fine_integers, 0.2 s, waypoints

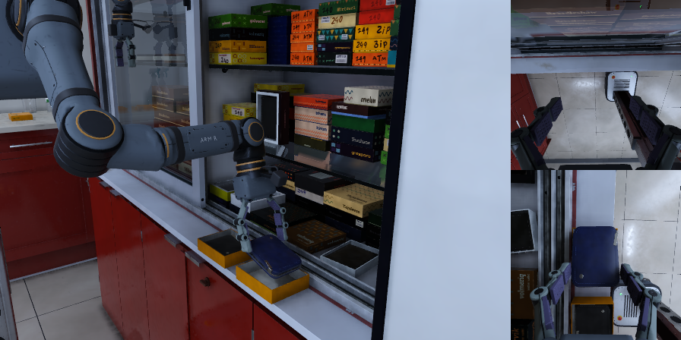R 389 -474 85, 0 -31 -95, -100 -1 0, 82. L 402 337 427, 0 0 -100, 0 -100 0, 106. Camera -97 -1110 459, 57 78 -26, 81 -59 0
38950,-47444,8526,20652,-20389,3261,8216,40216,33670,42738,-31409,2,24,10600

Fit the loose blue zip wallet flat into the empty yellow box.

39273,-47293,6776,20659,-20276,3449,7894,40213,33662,42734,-31413,2,10,10600
